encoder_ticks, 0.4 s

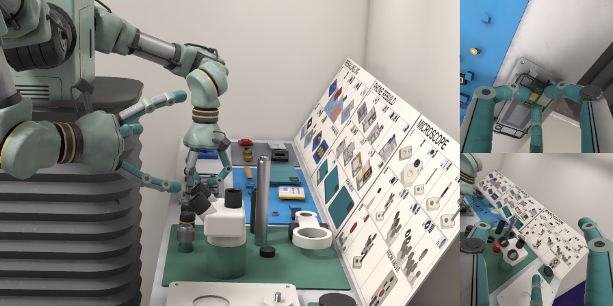R joints 11 121 -85 125 33 84 70, 284 -423 1029, 82 57 -7, 57 -82 3, 142, tips 0 -82 147, 71 41 147, -71 41 147. L joints 67 30 -88 125 -147 112 -63, 350 84 797, -3 -3 -100, -50 -86 4, 26, tips 0 23 132, 16 -9 131, -19 -11 132. Torso joints 330. Base. Camera 348 -1605 1313, 4 97 -25, 100 -3 3
2179,3426,1085,3469,2426,3004,2844,142,0,-82,147,71,41,147,-71,41,147,2810,2387,1052,3472,374,3326,1334,26,0,23,132,16,-9,131,-19,-11,132,330,0,0,2048

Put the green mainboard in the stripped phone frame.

2179,3426,1084,3470,2426,3004,2844,142,0,-82,147,71,41,147,-71,41,147,2802,2390,1048,3474,372,3320,1333,11,0,19,130,15,-8,131,-16,-7,130,331,0,0,2048
